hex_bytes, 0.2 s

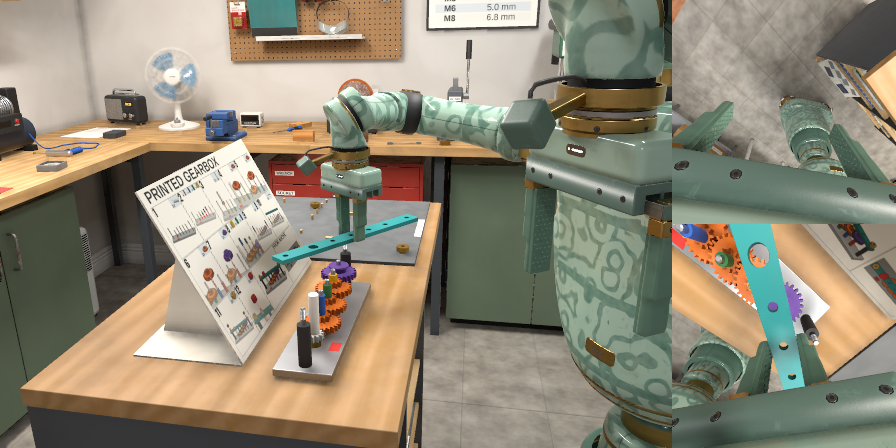R 19 354 1029, 0 100 0, -65 0 76, 30. L 189 195 430, 0 100 0, -34 0 94, 110. Base. Camera 490, -1 31 95, 100 3 0

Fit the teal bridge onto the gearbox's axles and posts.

9197817FF8007FB638D30800800800800800800000800800800
